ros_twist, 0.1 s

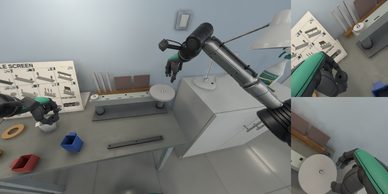R 594 -205 242, 0 0 -100, 100 -2 0, 42, tips 15 18 124, 24 76 125, 6 76 125, -10 40 66, -21 39 60. L 480 335 140, 0 0 -100, -100 2 0, 17, tips 15 -24 124, 15 -68 125, 6 -45 63, -10 -42 56, -22 -42 51. Base. Head -8 30. Camera 179 -13 492, 74 -12 -66, -14 -99 3

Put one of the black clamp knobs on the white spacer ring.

right_twist: {linear: {x: 0.000, y: 0.000, z: 0.000}, angular: {x: 0.00, y: 0.00, z: 0.00}}
right_gripper: {position: 0.042}
right_thumb: {thumb_x: 0.000, thumb_y: 0.000, thumb_z: 0.000}
right_index: {index_x: 0.000, index_y: 0.000, index_z: 0.000}
right_middle: {middle_x: 0.000, middle_y: 0.000, middle_z: 0.000}
right_ring: {ring_x: 0.000, ring_y: 0.000, ring_z: 0.000}
right_little: {little_x: 0.000, little_y: 0.000, little_z: 0.000}
left_twist: {linear: {x: 0.079, y: -0.053, z: 0.076}, angular: {x: 0.00, y: 0.00, z: 0.00}}
left_gripper: {position: 0.002}
left_thumb: {thumb_x: 0.000, thumb_y: 0.000, thumb_z: 0.000}
left_index: {index_x: 0.000, index_y: 0.000, index_z: 0.000}
left_middle: {middle_x: 0.000, middle_y: 0.000, middle_z: 0.000}
left_ring: {ring_x: 0.000, ring_y: 0.000, ring_z: 0.000}
left_little: {little_x: 0.000, little_y: 0.000, little_z: 0.000}
cmd_vel: {linear: {x: 0.000, y: 0.000}, angular: {z: 0.00}}
head: {pan: 0.00, tilt: 0.00}
